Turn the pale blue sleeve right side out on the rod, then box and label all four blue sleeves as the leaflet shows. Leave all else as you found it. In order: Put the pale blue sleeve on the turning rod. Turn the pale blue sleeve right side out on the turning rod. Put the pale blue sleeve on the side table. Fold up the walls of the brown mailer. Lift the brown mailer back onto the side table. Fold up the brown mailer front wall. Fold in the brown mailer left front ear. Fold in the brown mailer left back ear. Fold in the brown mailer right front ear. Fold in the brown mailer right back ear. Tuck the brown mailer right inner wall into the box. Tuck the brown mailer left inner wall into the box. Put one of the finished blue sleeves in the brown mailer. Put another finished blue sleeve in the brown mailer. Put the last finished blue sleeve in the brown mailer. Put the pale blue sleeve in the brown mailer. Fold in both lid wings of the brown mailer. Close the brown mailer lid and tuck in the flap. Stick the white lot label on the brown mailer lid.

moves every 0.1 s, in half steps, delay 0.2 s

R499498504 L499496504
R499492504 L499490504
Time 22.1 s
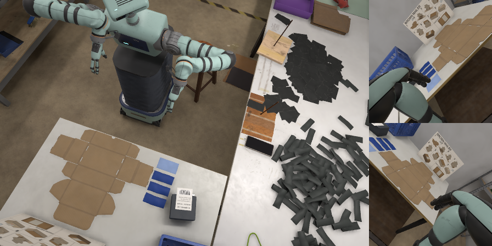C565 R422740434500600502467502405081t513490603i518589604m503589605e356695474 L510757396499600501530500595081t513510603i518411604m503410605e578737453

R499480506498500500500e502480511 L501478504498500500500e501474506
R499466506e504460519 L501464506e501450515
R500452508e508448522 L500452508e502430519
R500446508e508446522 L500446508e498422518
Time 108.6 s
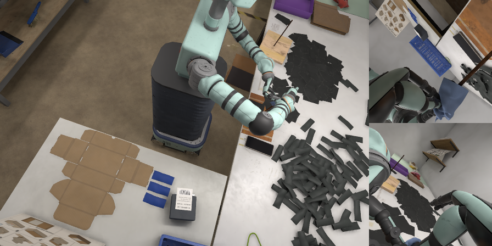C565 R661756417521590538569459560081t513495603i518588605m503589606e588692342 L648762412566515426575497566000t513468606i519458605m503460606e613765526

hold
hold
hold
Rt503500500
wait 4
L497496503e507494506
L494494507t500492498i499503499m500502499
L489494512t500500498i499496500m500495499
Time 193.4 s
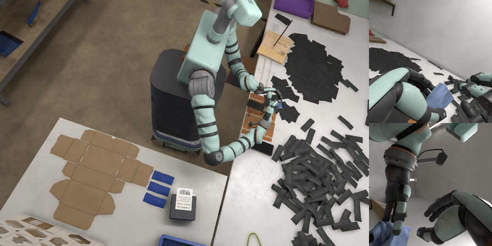C565 R646756401579512560481411542022t513522605i518557605m503557605e556752328 L652767409554541426419502441032t513483604i518439605m503438605e606787491

Lt500496500i500505500m500505500
Lt500496500i500505500m500505500
Lt500496500i500505500m500505500
Lt500496500i500505500m500505500
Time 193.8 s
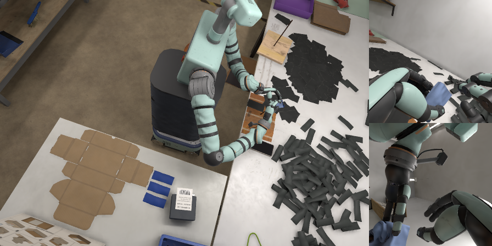C565 R646756401579512560481411542022t513522605i518557605m503557605e556752328 L652767409554541426419502442021t513478605i518445605m503444605e606787491

Lt500496500i500505500m500505500
Lt500495500i500506500m500505500
Lt500495500i500506500m500505500
Lt500495500i500506500m500506500
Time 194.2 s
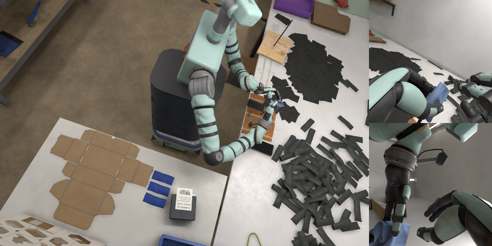C565 R646756401579512560481411542022t513522605i518557605m503557605e556752328 L652767409554541426419502441011t513474605i518451606m503450606e606787491

Lt500495500i500507499m500507499
Lt500494500i500508498m500508499
L496498501t500493499i500505498m500504498
L496506501t500495498i499506498m501505497
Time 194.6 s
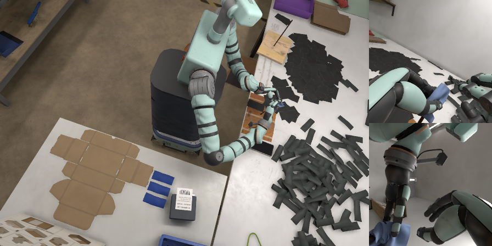C565 R646756401579512560481411542022t513522605i518557605m503557605e556752328 L652767410554541426419502441005t513471606i518454607m503452607e606787491

L494512501t500490497i499509497m501507497
L493516503t500487496i498512496m501509497e505502513
L495518505
L495518505t499490496i498512496m500508496
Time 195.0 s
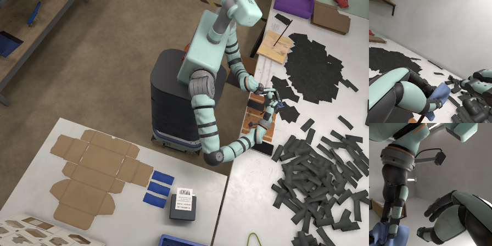C565 R646756401579512560481411542022t513522605i518557605m503557605e556752328 L652768409554540426419502441003t515468605i519453607m504452608e607787492

L493520505
L492520507i499511496
L492522507t496490497
L492524507
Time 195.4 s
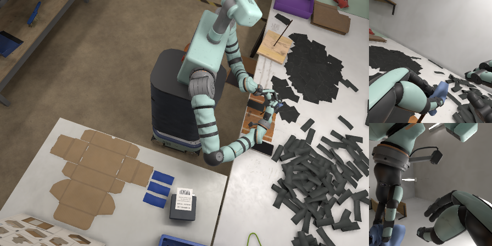C565 R646756401579512560482411542022t513522605i518557605m503557605e556752328 L652771410554540426419502441003t518468605i518453607m504453607e607788493

L492522507
L495516505t496490497
hold
hold
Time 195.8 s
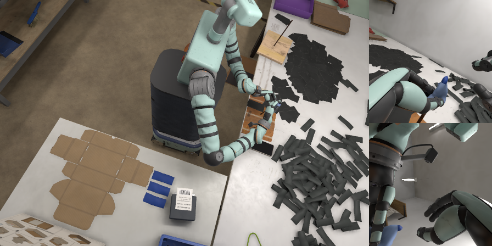C565 R646756401579512560481411542022t513522605i518557605m503557605e556752328 L651775410554540426419502441003t518469605i518454607m504452607e606788495

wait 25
L500496502500500500500
hold
L497500503
Lt497490497
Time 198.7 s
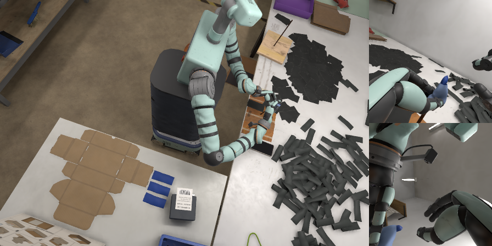C565 R646756401579512560481411542022t513522605i518557605m503557605e556752328 L652775410554540426419502442003t516469605i518454606m504453607e606788495

L500496502
hold
L497498503
Li499509497
hold
Lt498492497i499507498m500504498
Lt498503499i500496500m500494499
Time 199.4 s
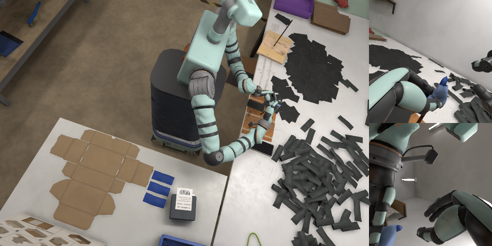C565 R646756401579512560481411542022t513522605i518557605m503557605e556752328 L652774410554540426419502441003t515469605i518454606m504454606e606788495

Lt497514499i500483499m500485499
Lt498518499i500480499m500482499
Lt498516500i500483499m500485500
L500498502t499508500i500491499
Lt500503500i500497499
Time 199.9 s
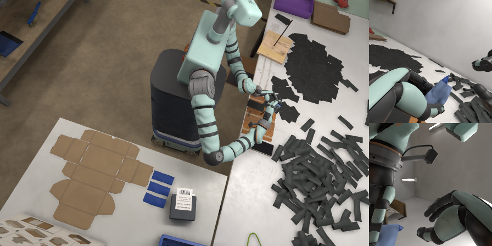C565 R646756401579512560481411542022t513522605i518557605m503557605e556752328 L652774410554540426419502441032t513483605i518439606m503438605e606788495

hold
hold
hold
L494494509
L483490521
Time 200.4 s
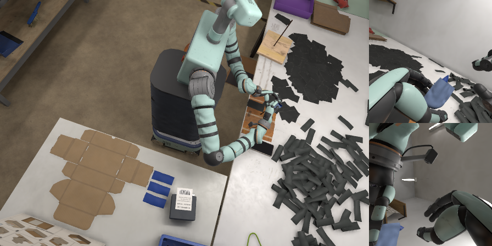C565 R646756401579512560481411542022t513522605i518557605m503557605e556752328 L652774410554540426419502441042t513488605i518433605m503433605e606788495

L480482526
L483472523
L488464516
L496460507e505496487
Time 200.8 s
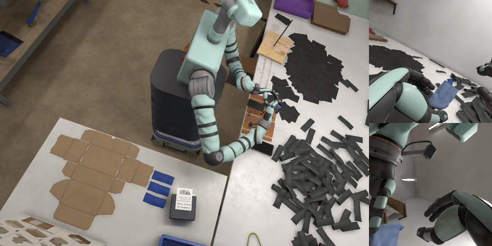C565 R646756401579512560481411542022t513522605i518557605m503557605e556752328 L649772414554540426419502442042t513488605i518433605m503433605e603790497

L500466502e509494486
L500482502
hold
hold
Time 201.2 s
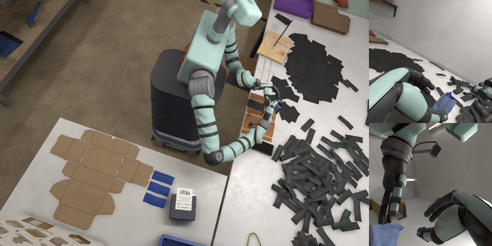C565 R646756401579512560481411542022t513522605i518557605m503557605e556752328 L648765415554540426419502442042t513488605i518433605m503433605e604789494

L506504491t500499500i500501500m500501500
L514510481t500497500i500503500m500503500
L517510477t500495500i500502500m500502500
L515508479t500498500i500502500m500502500
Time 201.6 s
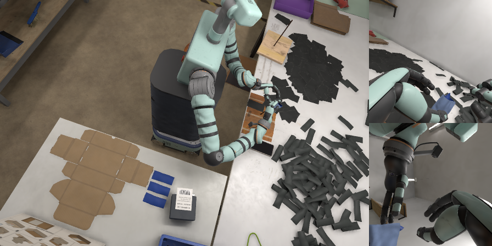C565 R646756401579512560481411542022t513522605i518557605m503557605e556752328 L649766413554540426419502441042t513488605i518434605m503434605e605789493

L507504487
hold
hold
Lt500498500i500503500m500503500
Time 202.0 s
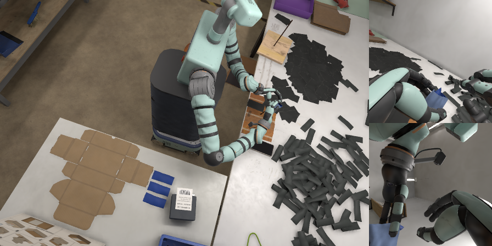C565 R646756401579512560481411542022t513522605i518557605m503557605e556752328 L652768409554540426419502441036t513485605i518436605m504436605e606788491

Lt500496500i500505500m500505500
Lt500495500i500505500m500505500
Lt500495500i500505500m500505500
Lt500496500i500505500m500505500
Lt500496500i500505500m500505500
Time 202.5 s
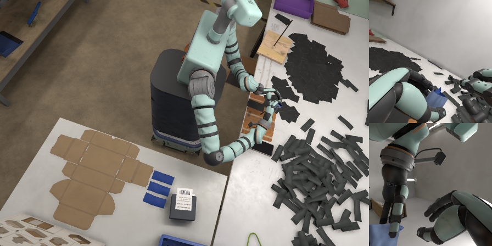C565 R646756401579512560481411542022t513522605i518557605m503557605e556752328 L652768409554540426419502441029t513482605i518440605m504440605e606788491

Lt500495500i500505500m500506500
Lt500495500i500505500m500506500
Lt500495500i500505500m500506500
Lt500495500i500505500m500506500
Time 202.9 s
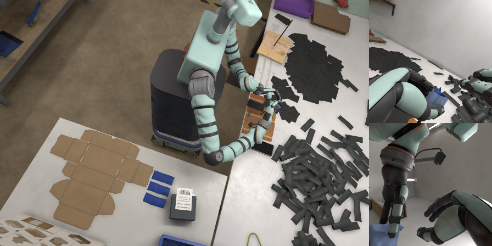C565 R646756401579512560481411542022t513522605i518557605m503557605e556752328 L652768409554540426419502441016t513476605i518447605m504448606e606788491

Lt500495500i500505500m500506500
Lt500495500i500506500m500507499
Lt500494500i500506500m500508499
Lt500494500i500507499m500504498
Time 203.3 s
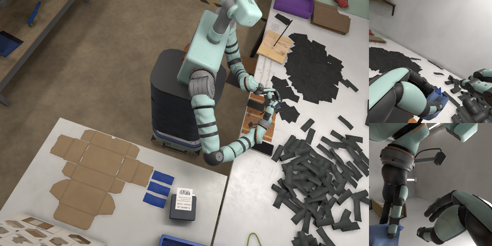C565 R646756401579512560481411542022t513522605i518557605m503557605e556752328 L652768409554540426419502441006t513471605i518453606m503452607e606788491

Li500508498
Lt500491498m500507497
L496500501t501486495i498511496m500510496
L495508503t501484495i498512496
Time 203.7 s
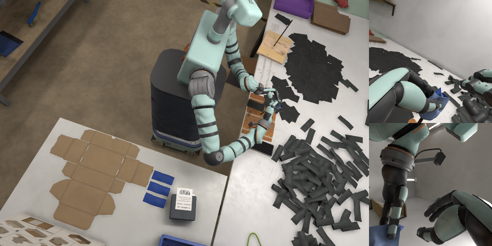C565 R646756401579512560481411542022t513522605i518557605m503557605e556752328 L652768410554540426419502441005t513471606i519454607m503453607e606788491

L495518503t500486495i498511496
L495524505m502509496e505502515
L494528507t498488496i499510496
L494530507t497489497i499510497
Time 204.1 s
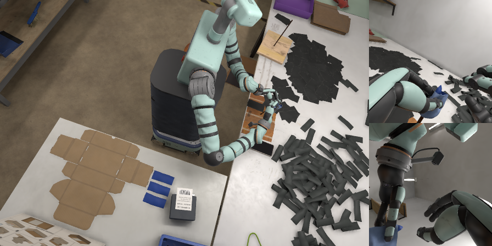C565 R646756401579512560481411542022t513522605i518557605m503557605e556752328 L652770409555539426419502441002t516469605i518454606m502454607e606788493

L494530507t497490497i499509497m500508497
L494528509
L494526509e487508514
L494528509e483510513
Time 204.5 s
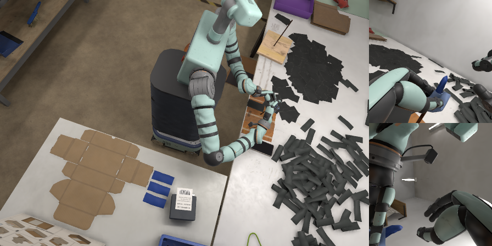C565 R646756401579512560481411542022t513522605i518557605m503557605e556752328 L652776410555539426419502441002t517469606i519454607m503455608e606789496

L494530509e483510513
L494530507
L492526507
L493518505i499508497
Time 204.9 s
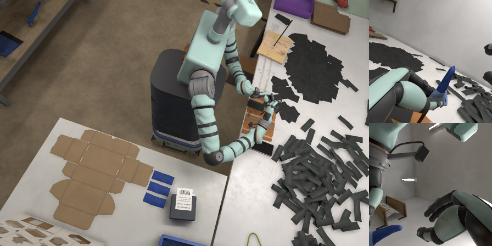C565 R646756401579512560481411542022t513522605i518557605m503557605e556752328 L652780411555540426419502441001t517469606i518455606m502455608e603790497

L495510505
hold
hold
hold
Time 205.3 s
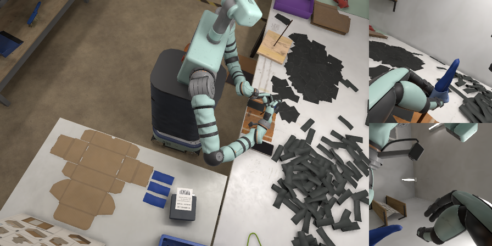C565 R646756401579512560481411542022t513522605i518557605m503557605e556752328 L651783411554540426419502441001t517469606i519455606m502455608e602791498

L495510505500504502500
L494516507500508502500
L494520509500510502500
L494522509500508502500e499504522
L494522509502508502500e494506519
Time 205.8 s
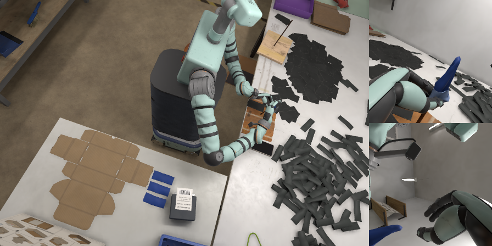C565 R646756401579512560481411542022t513522605i518557605m503557605e556752328 L651785411551540424417501445001t517468605i519455606m502455608e604791502

L494522509502508502500t497491497e492504519
L494514507500506502500m501505497e495502513
hold
hold
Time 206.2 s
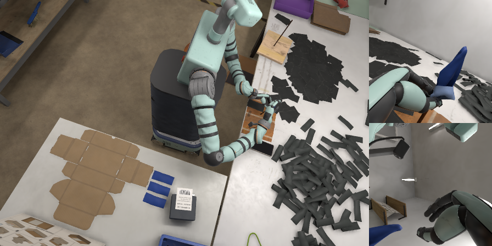C565 R646756401579512560481411542022t513522605i518557605m503557605e556752328 L651789412547540421414500449000t515467605i519455606m502457607e603791505

hold
L500496502500500500500
hold
L497498503
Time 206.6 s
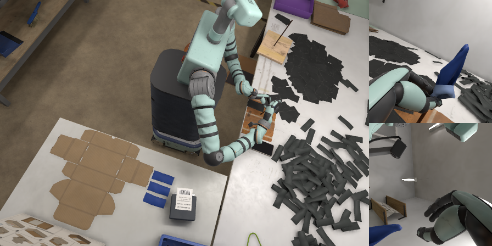C565 R646756401579512560481411542022t513522605i518557605m503557605e556752328 L651789412546540421413500450000t515467605i519455606m503457607e603791505

hold
hold
L498496502
hold
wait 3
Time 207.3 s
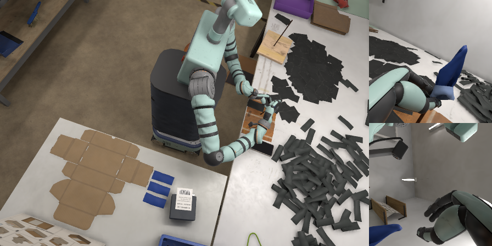C565 R646756401579512560481411542022t513522605i518557605m503557605e556752328 L651788411546540421413500450000t514467605i519455606m503458606e603791504

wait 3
Lt500493498m501504498
Lt499500499i499501499m500497499
Lt499513501i499487501m500481502
Lt499522500i499478500m500479500
L500496502t500521500i499481499m500481499
Li500487498m500489498
Li500494499
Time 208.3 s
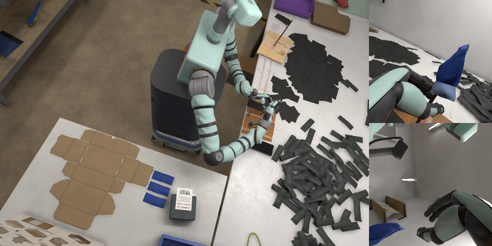C565 R646756401579512560481411542022t513522605i518557605m503557605e556752328 L651788411546540421413500450034t513484605i518437606m503438606e603791504

hold
hold
hold
L497496505
L490488520
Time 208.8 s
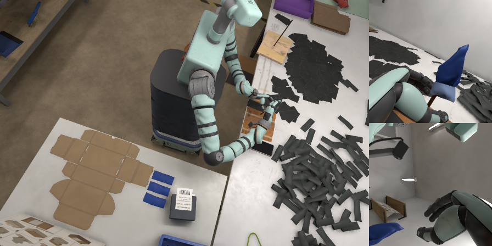C565 R646756401579512560481411542022t513522605i518557605m503557605e556752328 L651788411546540421413500450046t513490605i518432605m503432605e603791504

L481478533
L480466535
L484460525
L491474514e502500502
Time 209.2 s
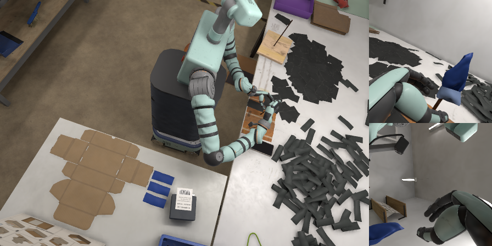C565 R646756401579512560481411542022t513522605i518557605m503557605e556752328 L648784417546540421413500450046t513490605i518432605m503432605e600793508

hold
L500496502
hold
L500496500t500502500i500498500m500498500
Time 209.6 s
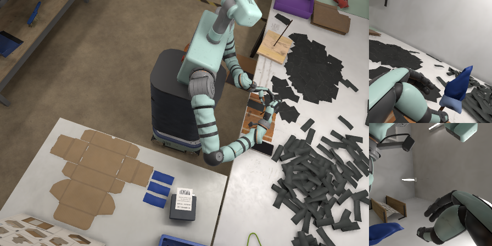C565 R646756401579512560481411542022t513522605i518557605m503557605e556752328 L647781418546540421413500450046t513490605i518432605m503432605e600793508

L507494487
L516492475t500499500i500501500m501500500
L518498471t500499500i500501500
L516504475m500501500
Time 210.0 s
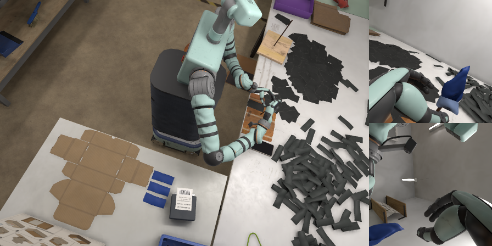C565 R646756401579512560481411542022t513522605i518557605m503557605e556752328 L649780415546540421413500450048t513491605i518430605m503430605e601792505

L507502487500500500500
hold
hold
Lt500498500i500503500m500503500
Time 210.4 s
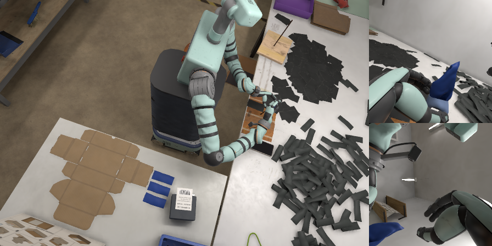C565 R646756401579512560481411542022t513522605i518557605m503557605e556752328 L651781411546540421414500450047t513490605i518431605m503431605e603791502

L500498502t500495500i500505500m500505500
Li500505500m500505500
Lt500496500i500505500m500506500
Lt500496500i500505500m500505500
Lt500495500i500505500m500506500
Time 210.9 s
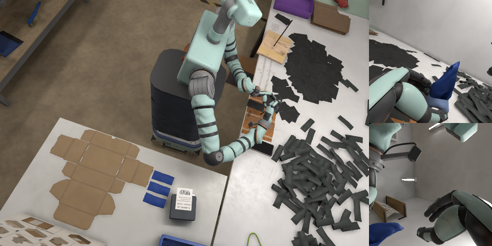C565 R646756401579512560481411542022t513522605i518557605m503557605e556752328 L651781411546540421413500450038t513486605i518436605m503436605e603791502

Lt500495500i500505500m500506500
Lt500495500i500505500m500506500
Lt500495500i500505500m500506500
Lt500494500i500505500m500506500
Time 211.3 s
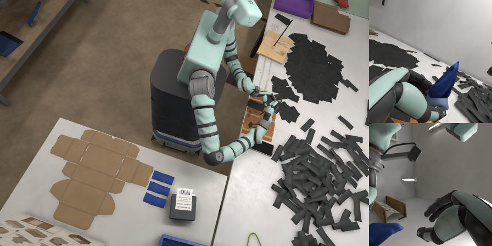C565 R646756401579512560481411542022t513522605i518557605m503557605e556752328 L651781411546540421413500450026t513481605i518442605m503444606e603791502

Lt500494500i500505500m500506500
Lt500494500i500505500m500506500
Lt500494500i500505500m500506500
Lt499494500i500505500m500506500
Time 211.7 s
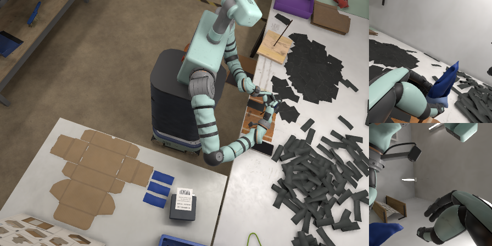C565 R646756401579512560481411542022t513522605i518557605m503557605e556752328 L651781411546540421413500450013t513475605i518448605m503451606e603791502

Lt499494500i500506500m500507499
Lt500492499i500506500m500509498
Lt500491499i500506499m500504498
Lt500495498i500507498
